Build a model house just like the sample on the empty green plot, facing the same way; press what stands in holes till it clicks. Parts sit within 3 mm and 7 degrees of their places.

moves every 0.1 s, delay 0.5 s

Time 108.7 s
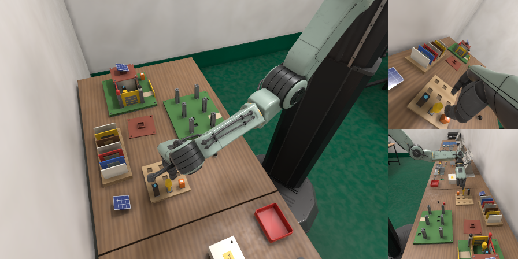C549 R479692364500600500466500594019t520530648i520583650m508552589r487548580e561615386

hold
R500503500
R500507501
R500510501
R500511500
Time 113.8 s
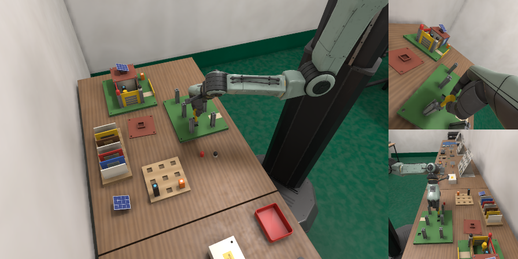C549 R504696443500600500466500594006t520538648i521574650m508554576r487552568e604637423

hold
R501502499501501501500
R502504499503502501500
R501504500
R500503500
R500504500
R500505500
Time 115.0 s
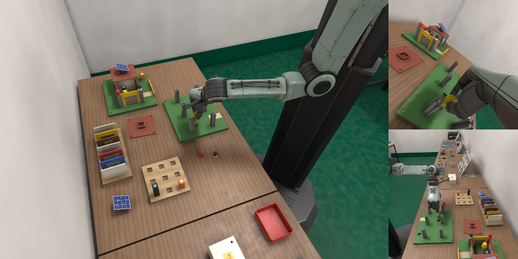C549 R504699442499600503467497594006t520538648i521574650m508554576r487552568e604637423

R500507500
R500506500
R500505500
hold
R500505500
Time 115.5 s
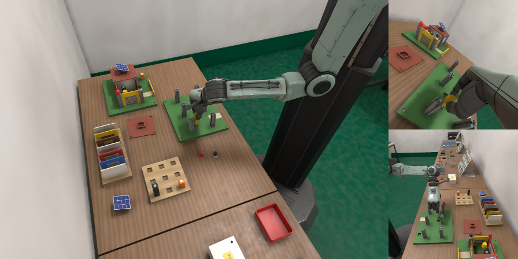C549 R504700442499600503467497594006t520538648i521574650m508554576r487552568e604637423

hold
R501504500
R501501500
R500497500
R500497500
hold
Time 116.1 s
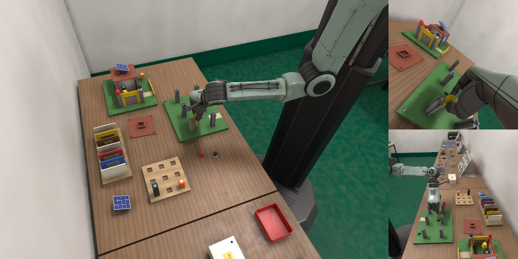C549 R504701443499600503467497594006t519538648i521573650m508554576r487552568e604637423

Rt503515496i502486496
hold
Rt502511497i502489497
Rt501504499i501496499
Rt500499500i500500499
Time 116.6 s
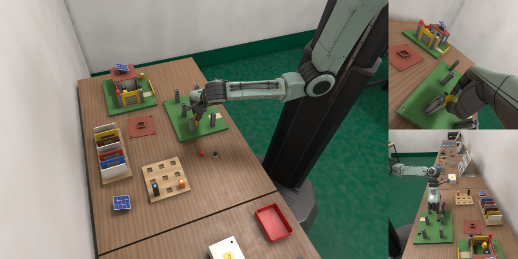C549 R504701443499600503467497594006t520538648i521573650m508554576r487552568e604637423

Ri500501500
Rt500499500
Ri500501500
Rt500497500i499502500
Rt500496500i499505500m500499503r500499503
Rt500496500m500498505r500499506
Rm500497506r500499506
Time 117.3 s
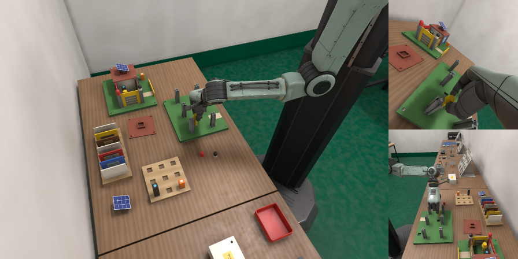C549 R504700443499600503467497594009t520536649i521576650m508554576r487552568e604637423

Rm500500508r500499506
Rr500498505
R500498500m500502504r500498504
R500490500m500500503r500499503
R500481498m500500502
R496474489m500500502
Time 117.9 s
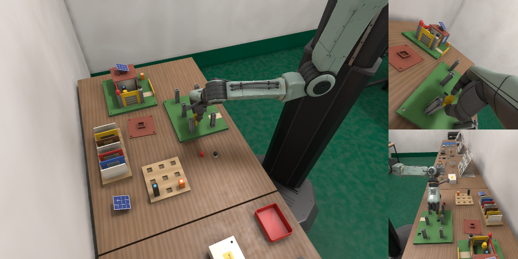C549 R504701443499600503467497594015t520532649i520581650m508551582r487551574e604637423

R491471480500499500500
R487478473500492499500
R486489469500485499500
R487496468499482499500
R487499469499482500500
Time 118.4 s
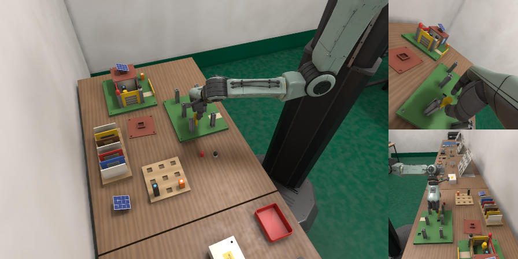C549 R503693441499600503467497594016t520532649i520581650m508552589r487549580e603637423

R486500469499481500500
R486502468499481500500
R486503468499482500500
R487503468499481500500
R487503469499481500500
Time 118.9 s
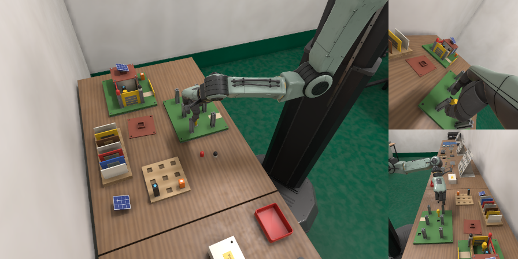C549 R496687424499600503444498583016t520532649i520581650m508552589r487549580e600637421

R487503469499481500500
R486502469499482500500
R486503469499482500500
R486503468499481500500
R486502468499481500500
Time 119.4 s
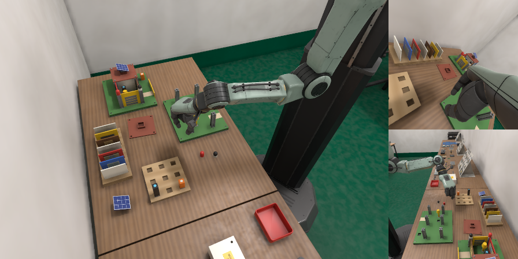C549 R489688408500600502421499561016t520532649i520581650m508552589r487549580e597636419

R487502469499481500500
R486503469499481500500
R486503469499482500500
R486503468499482501500
R487504468499481500500
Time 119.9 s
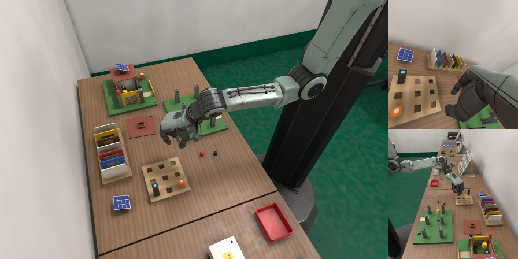C549 R481690389500600502403500526016t520532649i520581650m508552589r487549580e591635416

R487504469499482500500
R486504469498485500500
R486506469498488500500
R489508476
R494509485499498501500
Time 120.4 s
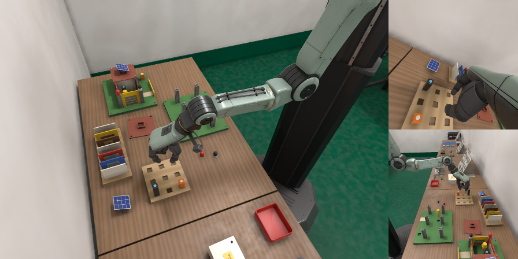C549 R474691373500600502400500494016t520532649i520581650m508552589r487549580e582632412

R498506494
hold
hold
hold
hold
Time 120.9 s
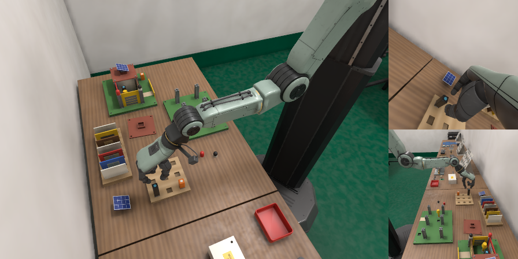C549 R467695358500600500404501473016t520532649i520581650m508552589r487549580e572628406

R499504500500501499500
R500508501
R500513501
R500517500
R500511500
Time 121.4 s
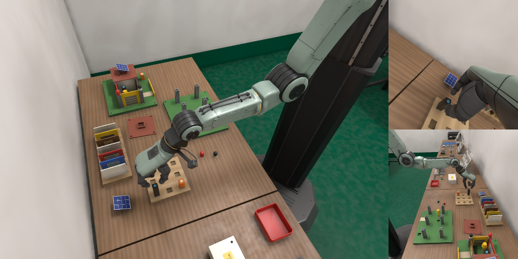C549 R467696357500600500404500473016t520532649i520581650m508552589r487549580e572628406

hold
R500500500
hold
Rt500502500i500497500
Rt500505500i501494500
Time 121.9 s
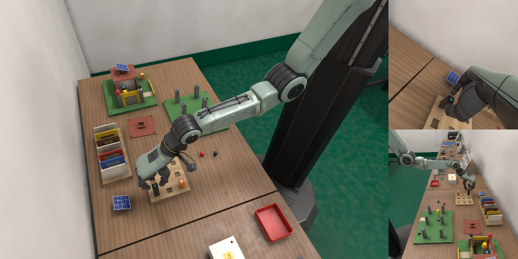C549 R467702358501600500404501473016t520532649i520581650m508552589r487549580e571627406

Ri501494500
Rt500504500i501494500
Rt500504500i500494500
Rt500504500i500496500
Rt500504499i500494498m500500499r500500499
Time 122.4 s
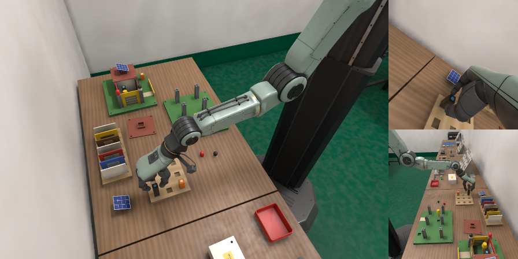C549 R467702358500600500404500473012t520534649i521578650m508552589r487549580e571627406

Rt501510497i502489496m500500496r500500496
R500499500t501515495i502485494
R500491500i502486495m500500496r500500496
R501481502t501516495i502485495m500500496r500500497
R504472512m500500496r500500497
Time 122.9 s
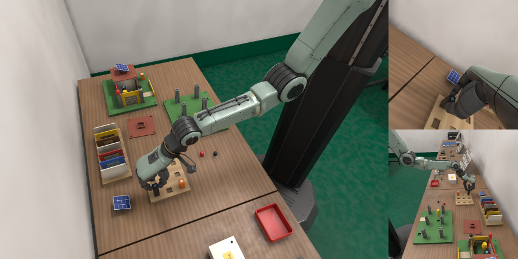C549 R467702358500600500404500473006t520537649i521573651m508552589r487549580e571627406

R509468524m500500496r500500497
R512471535500500500500i503484495m500500496r500501497
R515478544
R517485548500500500500t502515496m500500497r500501497
R517489549
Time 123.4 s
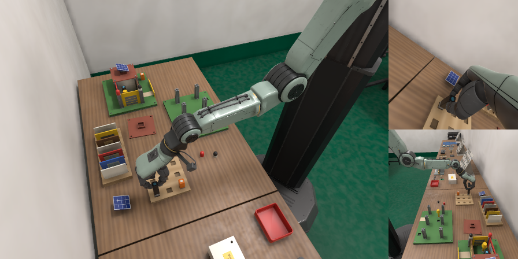C549 R467696358500600500404500473005t519538648i521572650m508553583r487549574e574629407

R517492550m500501497r500501498
R517492550501500500500
R517492550r499502499
R517492550500499500500
R517492550
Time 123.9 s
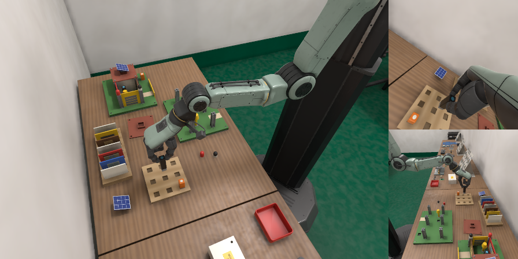C549 R476683383499600499404499474005t519538648i522572650m508553577r487550569e587634418

R517492550501500500500
R517492550501500500500
R517492550
R517496549501500500500
R516500548
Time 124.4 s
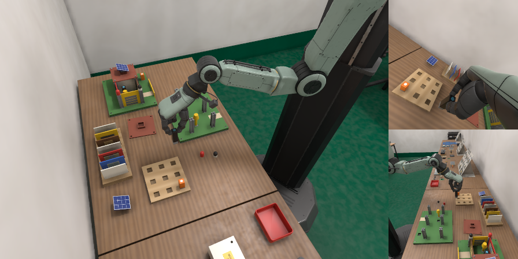C549 R484679407498600498404498473005t519538648i522572650m508554575r486552567e599637424

R514508543500500500500
R513517537
R510525528
R507530520
R504532512
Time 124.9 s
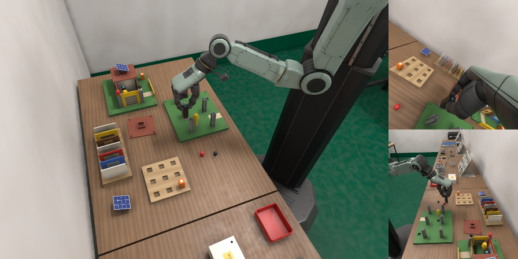C549 R494675434497600499404496473005t519538648i522572650m508554575r486552567e605637426

R502530507501500500500
R501525503
R501518501
R501510500
hold
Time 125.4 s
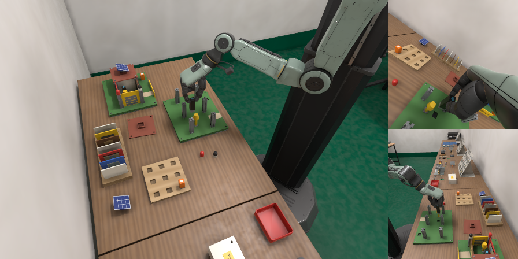C549 R500687450497600498404496472005t519538648i522572650m508554575r486552567e606637427

Rt504515496i502485495
hold
hold
R499502500501499499500
R499504500501498498500
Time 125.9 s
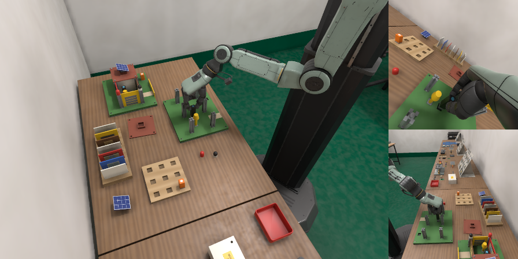C549 R500697452497600499404496472005t519538648i522572650m508554575r486552567e606637427

R499504500500499498500
R499504500t501515496
R500504500
R500504500
R500503500
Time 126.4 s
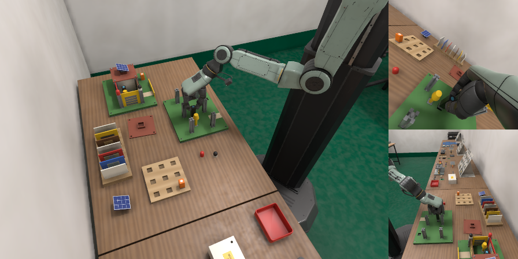C549 R500698452498600500404498471005t521538649i522572650m508554575r486552567e605637427

hold
hold
R500503500
R501506500
R500507500
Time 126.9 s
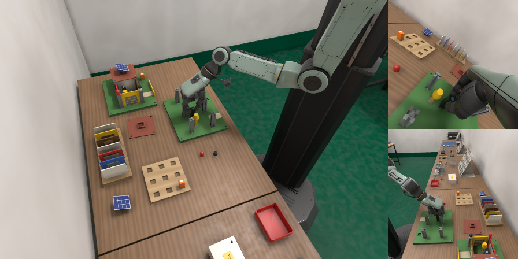C549 R500700452499600499404499471005t521538649i522572650m508554575r486552567e604637427

R500506500
R500505500
hold
hold
R500501499
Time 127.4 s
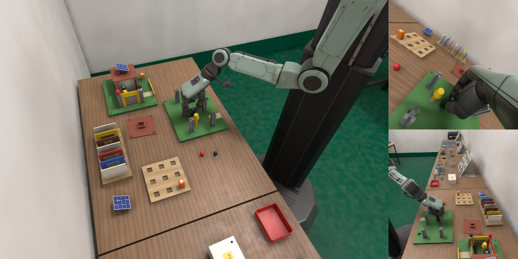C549 R500702452499600499404499471005t521538649i522572650m508554575r486552567e604637428

R500497499
R500497500
hold
hold
Rt501508498i501492498
Rt500499500i500499500
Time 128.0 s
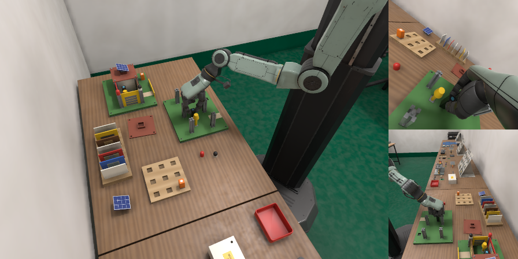C549 R500702452499600499404499471006t520538649i522572650m508554575r486552567e604637427

Ri500500499
Ri500500499
Rt500500499i500501500
Rt500499500i500501500
Rt500495500i499505500m500500501r500500501
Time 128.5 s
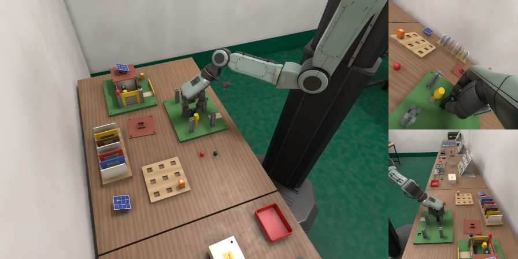C549 R500702452499600499404499471007t520537649i522573651m508554575r486552567e604637427

Rt500494500i499507500m500500502r500498505
Rt500496500i499506500m500499509r500499506
Rt499500500m500499506r500499506
Rm500499508r501499506
Rm500500506r501498505
R500495500m500500506r500498504
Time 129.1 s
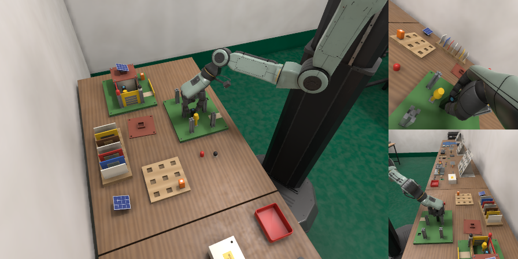C549 R500701452499600499404499471015t520532649i521578650m508554576r486551569e604637427

R500486499r500499502
R500480492
R498479480500501500500
R497483472500506500500
R497489470500513500500
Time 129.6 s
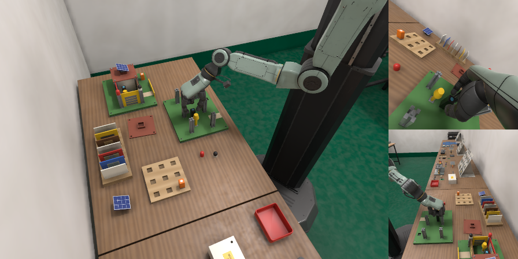C549 R500701452499600499404499471016t519532649i521581650m508552587r487549578e605637427

R497494470500517500500
R497497470500518500500
R497499471499518500500
R497500471499518500500
R497500471499518500500
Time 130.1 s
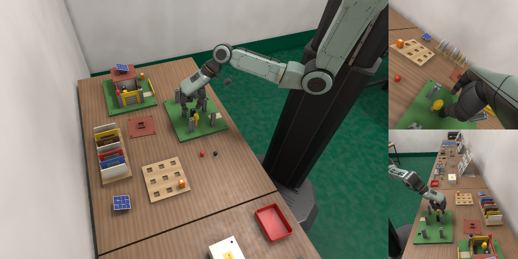C549 R499692443499600500403499478016t519532649i521581650m508552589r487548579e609637425

R496500471500518500500
R496500470500518500500
R496500470499518500500
R497500470499518500500
R497500470500518500500
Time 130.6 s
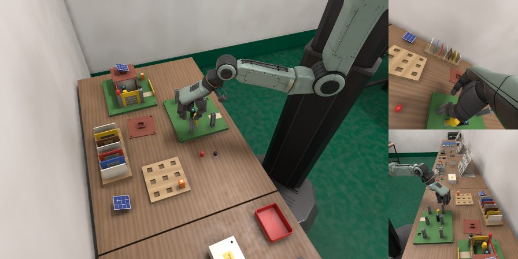C549 R497691426500600500401500512016t519532649i521581650m508552589r487548579e614637424

R497500470500518500500
R496500470499518499500
R496500471499518499500
R497500471500518499500
R497501470500518499500
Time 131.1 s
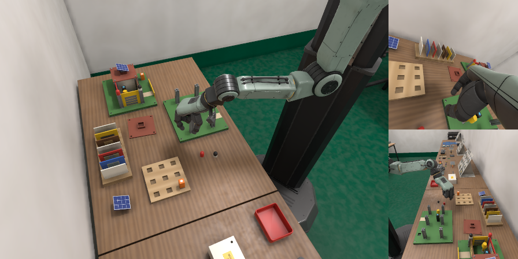C549 R495691410499600500411499546016t519532649i521581650m508552589r487548579e606637423

R496501470500519499500
R496501470500518499500
R497501470500518500500
R497503471499518500500
R496505471499518499500
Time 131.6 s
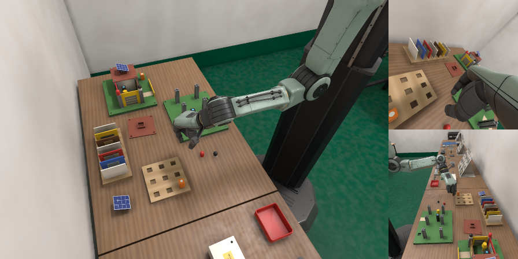C549 R493691392499600500435499576016t519532649i521581650m508552589r487548579e592635413

R497509471500515499500
R497515472500509499500
R498519477
R498518487
R500513495499500500500
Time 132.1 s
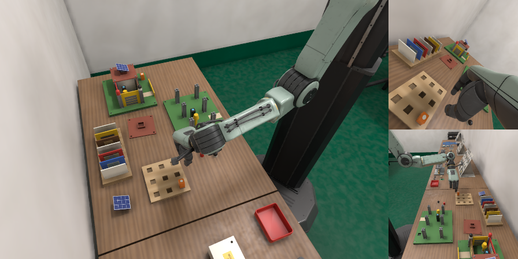C549 R491692377499600500462500593016t519532649i521581650m508552589r487548579e575627398

R500506499
hold
hold
hold
hold
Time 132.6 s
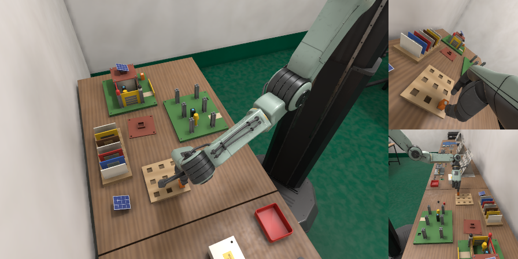C549 R490701366500600501473499596016t519532649i521581650m508552589r487548579e567620388

R500503500
R500508500
R500513500
R500516500
R500511500
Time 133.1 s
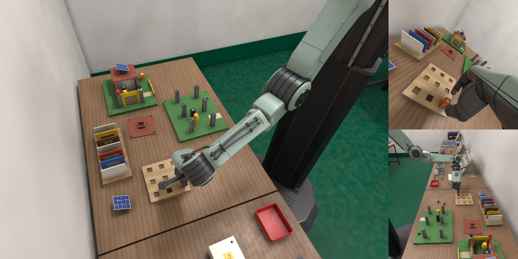C549 R490702366500600500474500596016t519532649i521581650m508552589r487548579e567620388

hold
R500500500
hold
Rt500502500i499498500
Rt500505500i500495500
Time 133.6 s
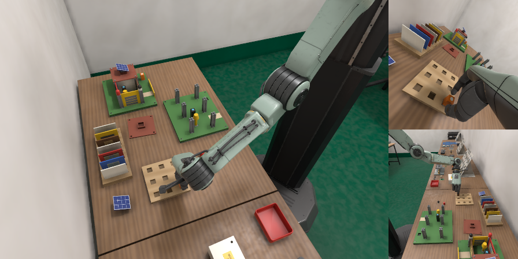C549 R490708366500600500474500596016t519532649i521581650m508552589r487548579e564618387

Rt500505500i500494500
Rt500505500i501494500
Rt500504500i501494500
Rt500504500i501494500
Rt500503499i500496499
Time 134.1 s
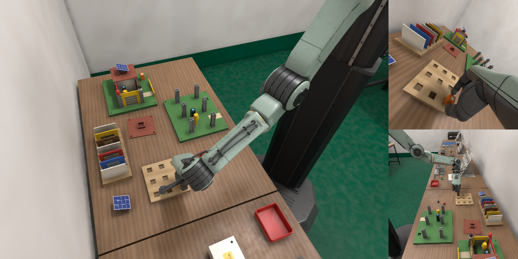C549 R490708366500600500474500596011t519535649i520578650m508552589r487548579e564618387

Rt501509497i501491497m500500497r500500497
Rt501515495i502486495m500499496r500500496
Rt501515495i502486495
R500498500t502516496i503485495m500500496r500500497
R500490500m500500496r500500497
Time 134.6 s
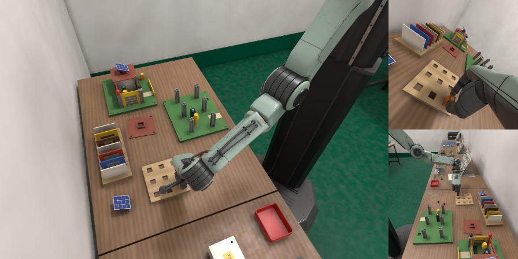C549 R490708366500600500474500596006t519538649i521573651m508552590r487548579e564618387

R500481501m500500496r500500497
R501471505m500500496r500501497
R502465510
R504465518m500500496r500501497
R507470527
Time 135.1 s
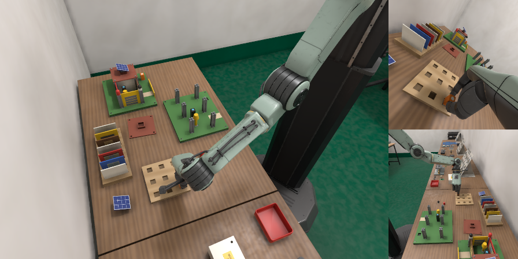C549 R490705366500600500473500596004t520539649i522572650m508552583r487548573e565618387

R508475536m500501498r500501497
R510482544
R511489551m500502499r500502499
R512494554
R512496554
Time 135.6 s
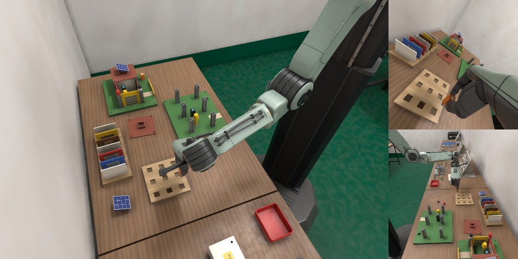C549 R492689373500600499473500596004t520539649i522572650m508552577r487550569e573626396

R512497554
R512497554
R512497553
R512497553502500501500
R512497553
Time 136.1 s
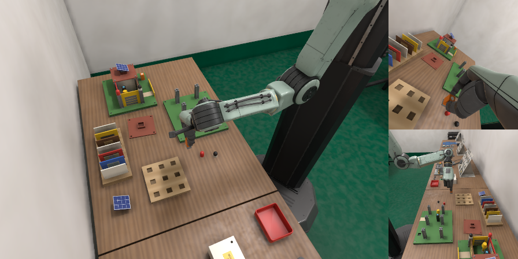C549 R498683400500600499473501596005t520539649i522572650m508554576r487552568e586633411

R512497553
R512497553
R512497554
R512496554502500500500
R512497553
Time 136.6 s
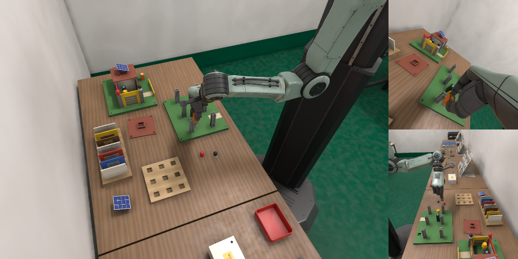C549 R504681430500600500473500596005t520539649i522572650m508554576r487552568e600637421

R511500552t503516495
R510505549
R509513544
R508521538
R506527528
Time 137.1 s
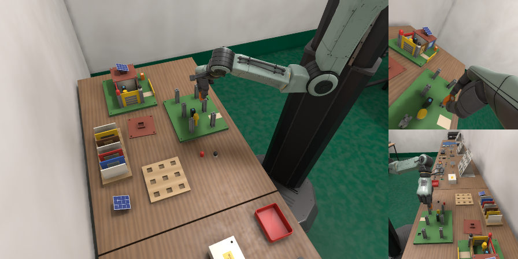C549 R512679463500600500473500596005t520539649i522572650m508554576r487552568e608637424

R504531519
R502533512
R501532507
R500526503
R499519500
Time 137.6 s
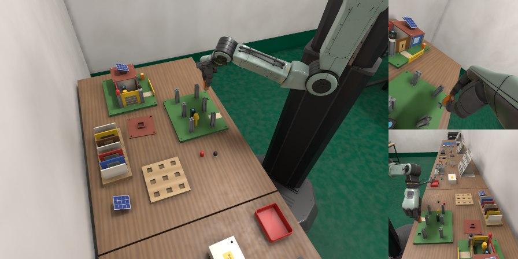C549 R516687482500600500473500596005t520539649i522573650m508554576r487552568e610637425

R499510500
R500503500
hold
hold
hold
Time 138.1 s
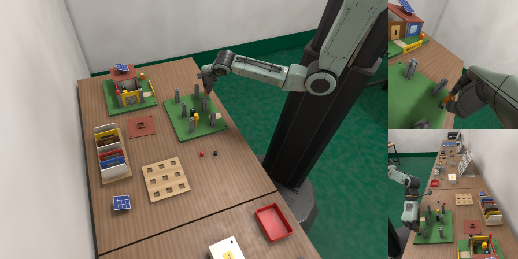C549 R517703486500600501473499596005t520539649i522573650m508554576r487552568e609637425

R501502499501500500500
R501504499
R501505500
R500504500
R500504500
R500504500
R500503500
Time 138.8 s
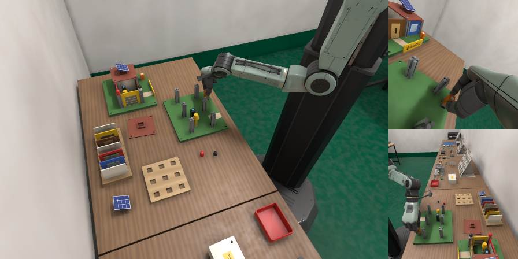C549 R517704486500600502473498596005t520539649i522573650m508554576r487552568e610637425

hold
hold
R500504500
R500507500
R500508500
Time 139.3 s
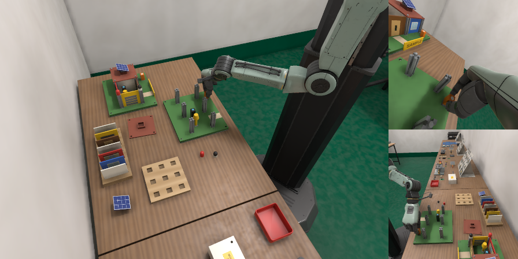C549 R517706486500600502473498596005t520539649i522573650m508554576r487552568e609637425

R500509499t503515495i501485495
R501508499500500499500
hold
hold
hold
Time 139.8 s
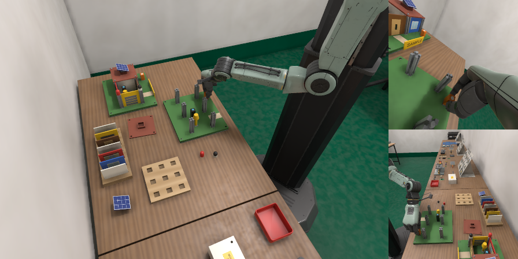C549 R517707486499600502473497596005t520540648i522573650m508554576r487552568e609637425

R501500500
R501497500
hold
hold
Rt502512497i502488497
